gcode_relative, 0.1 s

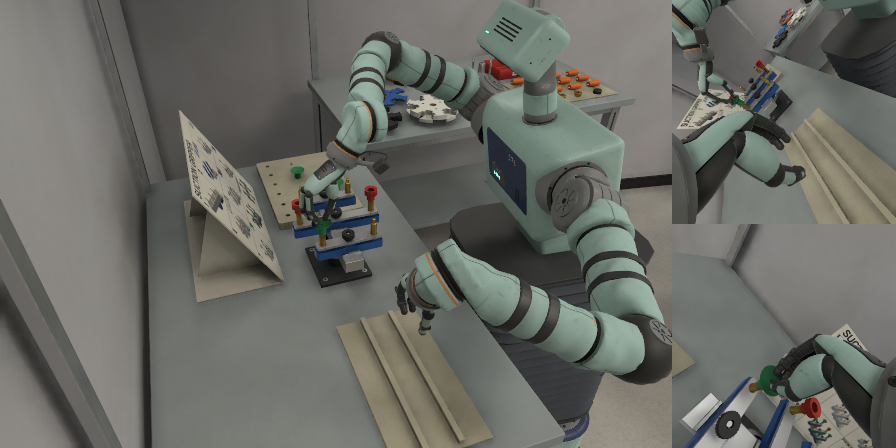R 553 97 177, 1 0 -100, 98 20 0, 5, tips 12 30 104, 18 48 105, 4 48 105. L 441 357 139, 1 0 -100, -13 99 0, 36, tips 13 -15 104, 18 -64 105, 3 -63 105. Base. Camera 656 911 750, -13 -80 -58, -98 18 -3

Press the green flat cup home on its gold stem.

T1 G91 G1 X0.4 Y-0.1 Z-1.3 A0.0 B0.0 C0.0 S5.7
T2 G91 G1 X-0.3 Y-0.1 Z0.1 A0.0 B0.0 C0.0 S35.9
